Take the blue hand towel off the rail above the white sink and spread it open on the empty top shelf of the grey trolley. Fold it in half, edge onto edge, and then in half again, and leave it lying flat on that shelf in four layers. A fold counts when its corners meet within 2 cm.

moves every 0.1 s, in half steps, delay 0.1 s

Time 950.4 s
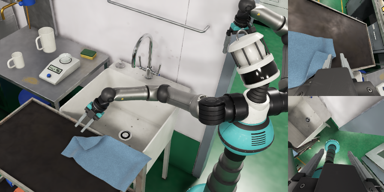C543 R616700549500600500597500524080e674672540 L434774483439577482424450542026e535738512

L513532442527488504500
L516536434531486504491
L516538434534488505500
L513540437533490504493
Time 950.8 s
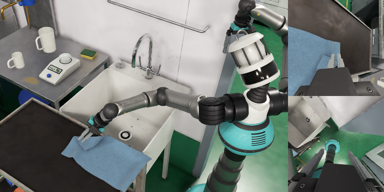C543 R616700549500600500597500524080e674672540 L437782470438578493423441523006e533740509

L508540445526494503500
L501540457520500504500
L490540476512506501500
L480536492506514499500
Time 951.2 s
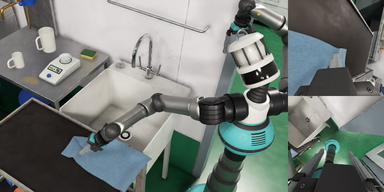C543 R616700549500600500597500524080e674672540 L438791459436577506424436510000e527743501

L471528505503520501500
L465518515500522500500
L458510523500526500500
L456502529500528500500
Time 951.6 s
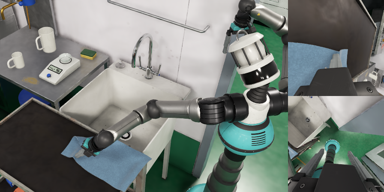C543 R616700549500600500597500524080e674672540 L431797461438577517426436520000e522745493

L463500529500530500500
L470498530501530502500
L479498530502532504500
L487498531502534504500
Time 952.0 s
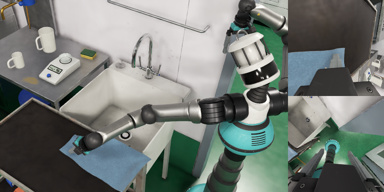C543 R616700549500600500597500524080e674672540 L423797468443576531433435536000e516744483

L494498532504536503500
L501498533504536503500
L508498534501532502500
L512498537501530502500
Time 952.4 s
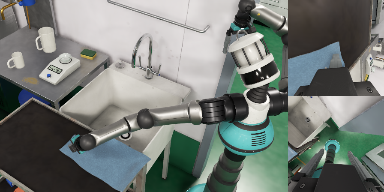C543 R615700548500600500597500524080e674672540 L422797475452575546446434552000e513742474

L516498541501526502500
L521500541501522502500
L525500546500520500500
L525498546500516500500
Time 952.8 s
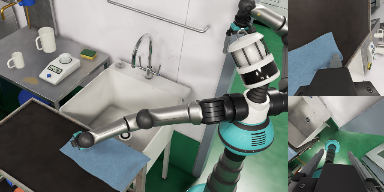C543 R616700549500600500597500524080e674672540 L426797484461574555457433561000e512742474

L527500545500512500500
L526500543500510500500
L521500538502508499500
L518500531
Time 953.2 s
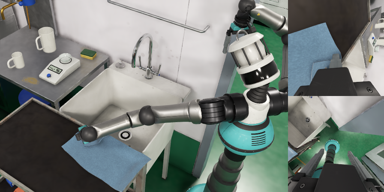C543 R616700549500600500597500524080e674672540 L432796494467574558463433565000e515743480

L514500524500502500500
L510500515500502500500
L504500507500502500500
L501500502
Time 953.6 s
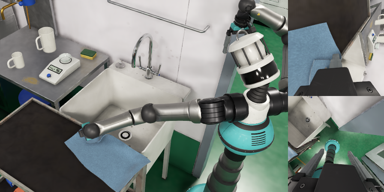C543 R616700549500600500597500524080e674672540 L435796498468574559464433565000e517744485

hold
hold
L499496494
L500492487500500500514
L501486475500500500506e496492496
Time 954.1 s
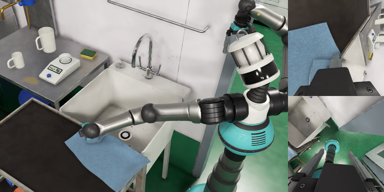C543 R616700549500600500597500524080e674672540 L435796498468574559464433565000e517744485

L504482464501502502507e491490491
L507476452503504501500
L513472442503506501514
L522472437505508502500
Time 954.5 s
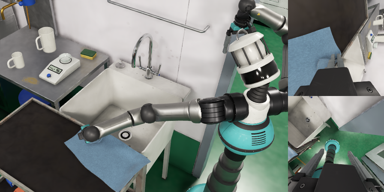C543 R616700549500600500597500524080e675671541 L436792490468573560466432565008e516743483

L530478440506510504505
L538488445506512504500
L546498453505514502500
L547508463505512502500
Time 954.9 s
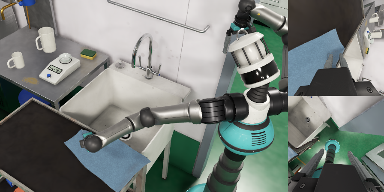C543 R616700549500600500597500524080e675672541 L442787477471570565472429564021e514744477

L541512475505510502503
L530510485504508500500
L521508489503506501500
L511504495
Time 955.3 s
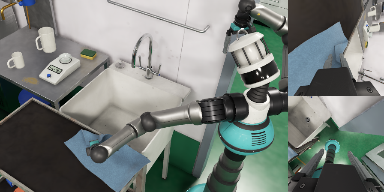C543 R616700549500600500597500524080e675671541 L451789471475567570478426563024e516747474

hold
hold
L501500502503494496500
L504500504506488495503
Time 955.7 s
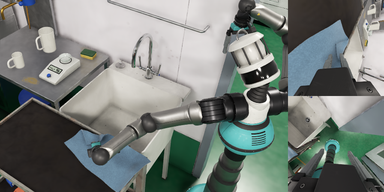C543 R616700549500600500597500524080e675671541 L452790470476567571479425563024e516748474

L511498508509478491500
L514498511514470488495
L516498514520462486500
L518498513521456483497
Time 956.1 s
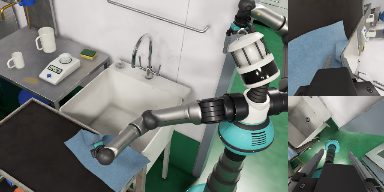C543 R616700549500600500597500524080e675671541 L454789472469563571465423553024e518748479

L519498515521454483500
L519498515522456482500
L518498513522456482500
L518500513522454482500e513462554
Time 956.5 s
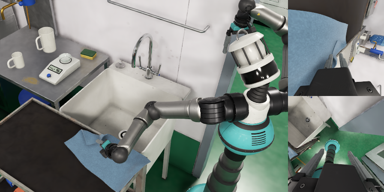C543 R616700549500600500597500524080e675671541 L458789475452557567441422524021e522745492

L518504518521454483503e513454554
L516506519521454483500e516454550
L512508519522454482500e519456547
L512510519522456482495e519454542
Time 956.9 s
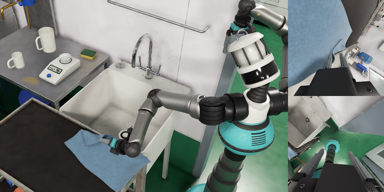C543 R616700549500600500597500524080e674672541 L462789478437554556430430488024e525736503

L512512519519460484500e517454534
L510510515516466487500e513458527
L507506510512476492500
L504504507506484495500
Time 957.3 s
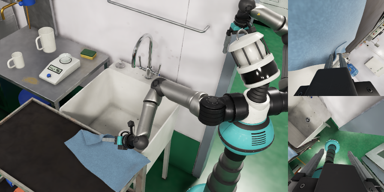C543 R616700549500600500597500524080e675671541 L465791482428554543431443456019e529726511

hold
hold
hold
L496500502
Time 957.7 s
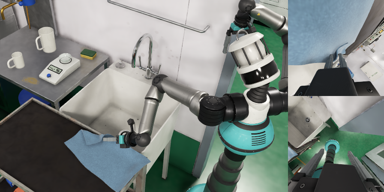C543 R616700549500600500597500524080e675672541 L465792483426554540433446450019e530723513

L493500504
L487502506
L484502508
L479502511502500499500
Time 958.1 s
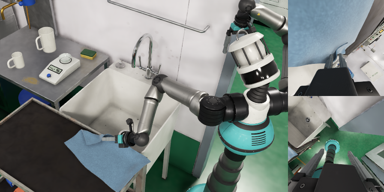C543 R616700549500600500597500524080e675672541 L463792484426554540433445450019e530723513

L477502512
L479502511
L482502509
L487502506
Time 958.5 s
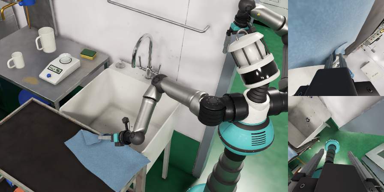C543 R616700549500600500597500524080e675672541 L459793486426554540433446450019e529723512

L491502504
hold
hold
L500500500500500500481
hold
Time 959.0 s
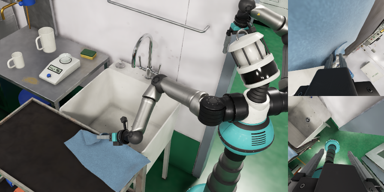C543 R616700549500600500597500524080e675672541 L457793487426554540433446449019e529723512

L500500500
hold
hold
hold
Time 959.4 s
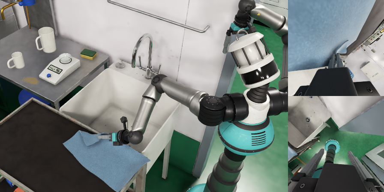C543 R616700549500600500597500524080e675672541 L457793487426554540433446449003e529723512

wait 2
L500498500495504498500
L500496500491508496500
L499492503485514492500
L497488504479520488500
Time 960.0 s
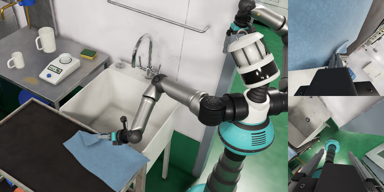C543 R616700549500600500597500524080e675672541 L457793487428557540430445453003e529722512

L497486504472524485500
L498484501467528483500
L500482500467530483500
L500484500468532485500
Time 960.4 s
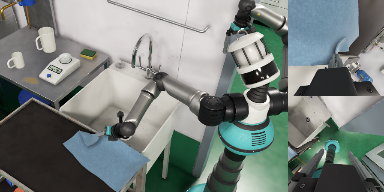C543 R616700549500600500597500524080e675672541 L456789488442572538419446478003e530720513

L498484501469534487500
L499486503470534488500
L499486503472536494500
L500486504474540497500
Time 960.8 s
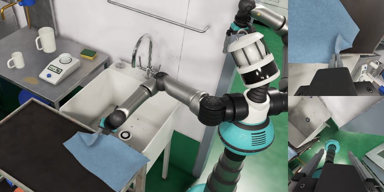C543 R616700549500600500597500524080e675672541 L456786488459586531412454512003e530721513

L500486504474542497500
L500488504474542497500
L499488503474540497500e496504496
L499488503476540496500
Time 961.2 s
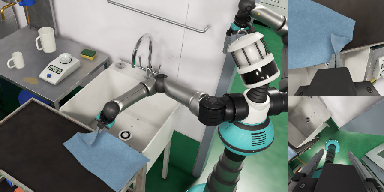C543 R616700549500600500597500524080e675672541 L456783489470592524420462547003e529723513

L498488505478542500500
L498490505479542502500
L500492504480542505500
L501494506482544509500
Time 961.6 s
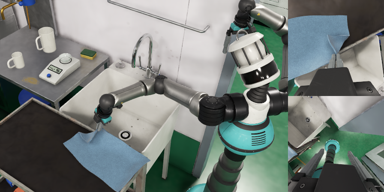C543 R616700549500600500597500524080e675672541 L456780490477596515440474575003e529725512

L503498505485544510500
L504500507486544512500
L501500506486544512500
L501498506486544512500
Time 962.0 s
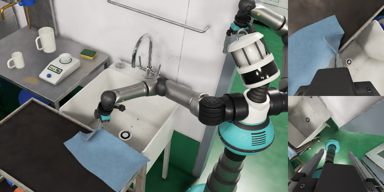C543 R616700549500600500597500524080e675672541 L456779491475596511470481594003e532729513

L502498508486546512500
L502500508486546512500
L502500508487544511500
L502500508487544511500e513514503
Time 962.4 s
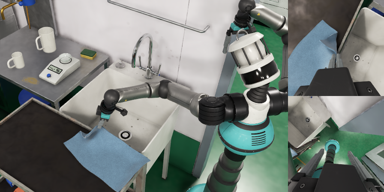C543 R616700549500600500597500524080e675672541 L457779492470595510505491599003e535733514

L502500508486544512500
L502500508484542513500
L504506509480536514500
L504512512476530514500
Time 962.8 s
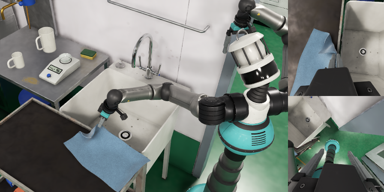C543 R616700549500600500597500524080e675672541 L457779494465593510537504593003e538737514

L504518513469520518500
L504524513464510522500
L507528514461502524500
L507528514461500524500
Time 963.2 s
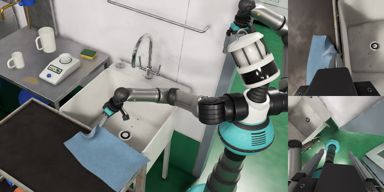C543 R615700549500600500597500524080e674672541 L458783497454589496550530582003e549747515

L504526513463500521500
L504522512469500518500
L503516510479500515500
L504510507487500511500
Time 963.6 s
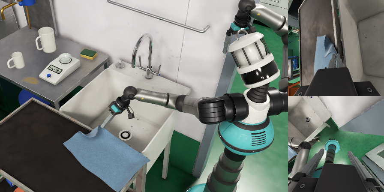C543 R616700549500600500597500524080e674672541 L459788500440576473543558569003e561756513

L502504504493500504500
hold
hold
hold
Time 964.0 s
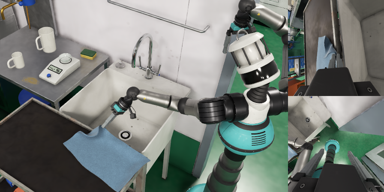C543 R616700549500600500597500524080e675672541 L460790501437571469540564565003e564758512

hold
hold
L499500498
hold
L499500498
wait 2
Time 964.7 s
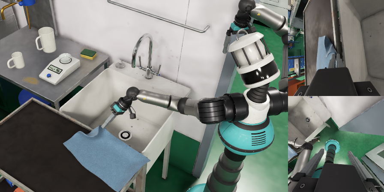C543 R616700549500600500597500524080e675672541 L460790501437571469540564565003e563758512

L500502500494500501500
L500504500487502502500
L503508501481504503500
L504512503472504503500
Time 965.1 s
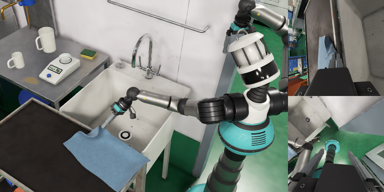C543 R616700549500600500597500524080e675672541 L459790501436569465540568561003e563758511

L502514504463506503500
L501514502459508503500
L502516504459508503500
L502516504459506503500
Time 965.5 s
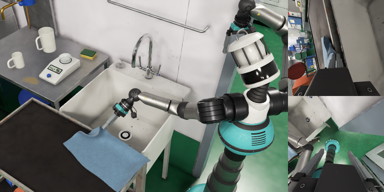C543 R615700549500600500597500524080e675672541 L460793502433556451541583538003e564762508

L502514504457506504500
L503514505459508503500
L502512504463508503500
L502510504470506502500
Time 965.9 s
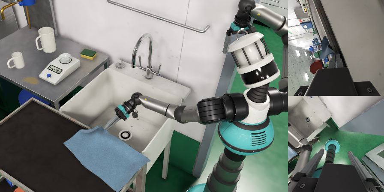C543 R616700549500600500597500524080e675672541 L461797503429536440540591508003e560764504

L500508504479504502500
L500506504485502501500
hold
hold
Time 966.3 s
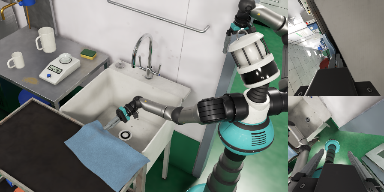C543 R616700549500600500597500524080e675672541 L461798504427526437539592493003e556765502

hold
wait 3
L501500502
hold
hold
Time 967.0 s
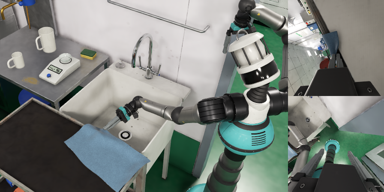C543 R616700549500600500597500524080e675672541 L461798504427526437539592493003e556765502

hold
L500502500500500500514
L500502500500500500504
L500498500500500500505
hold
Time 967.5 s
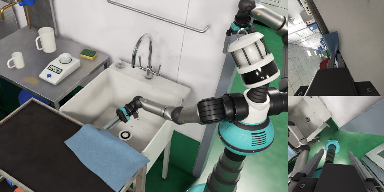C543 R616700549500600500597500524080e675672541 L461798504427526437539592493013e556764502

L504496503500500500506
L505490506503500501500
L507482510508500503500
L506476508513500504500
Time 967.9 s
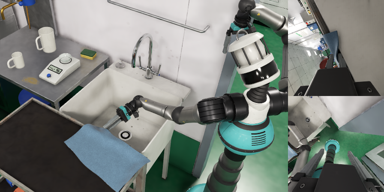C543 R615700549500600500597500524080e675672541 L461797505427526437539592494015e557765502

L501472506520500508500
L495472503526498512500e523498511
L489470501531498513496
L489468501531498513500
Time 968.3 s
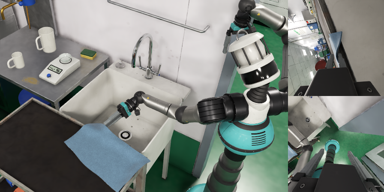C543 R616700549500600500597500524080e674672541 L462791506426531441533594508015e562765504

L485474496532498511500
L477480489533500508500
L468484480531500504497
L459492471530502498500
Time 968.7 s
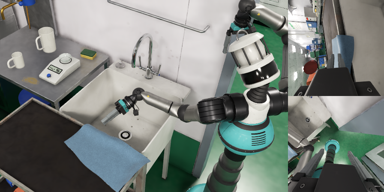C543 R616700549500600500597500524080e674672541 L458785505423539449526591532011e564764506

L447500462530504494500
L439506454530506489500
L436508452530506487500
L436510452530506487500
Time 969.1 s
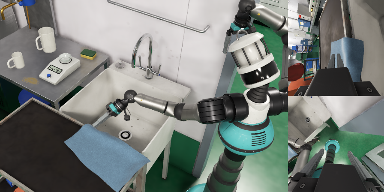C543 R616700549500600500597500524080e674672541 L447785497424553462531580551006e558762506

L439512454526506489494
L444518459522504491500
L452522466517504494500
L462526472512502496500
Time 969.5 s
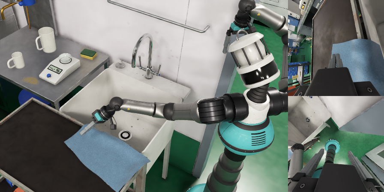C543 R616700549500600500597500524080e675672540 L433788487428566476539566564000e543758502

L474530479505502497500
L485532487
L491528491500500500500
L496522497
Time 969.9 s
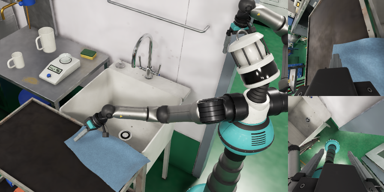C543 R615700549500600500597500524080e674672541 L427794482430568481541562567000e536758496

L497516499
L500512500
L502512499
hold
